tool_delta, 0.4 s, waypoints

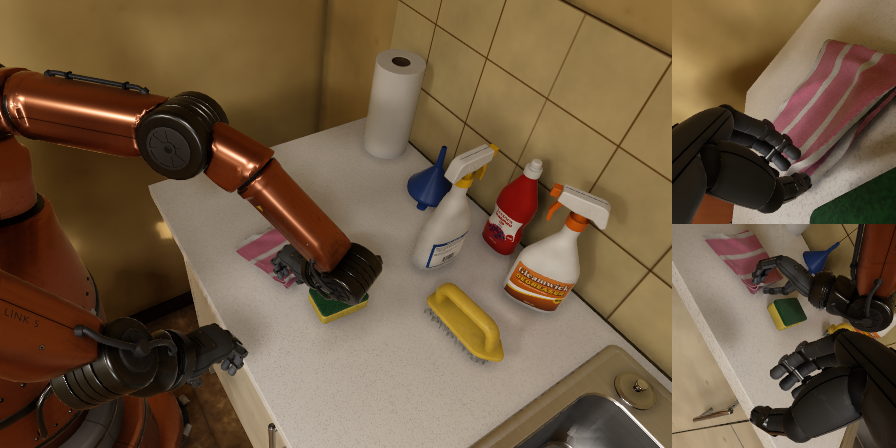R -117 627 307, 0 100 0, 65 0 76, 27, tips 13 19 105, 18 59 105, 3 59 105, -11 59 102. L -15 737 554, -14 98 15, 65 20 -73, 13, tips 13 -28 104, 18 -53 105, 3 -53 105, -10 -53 102. Camera 768, 6 73 68, 100 -8 0

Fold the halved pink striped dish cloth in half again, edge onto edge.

R500500500500500500501t500499500i500501500m500501500r500500500 L499505485496500502521t500512501i499489501m500490501r500489499
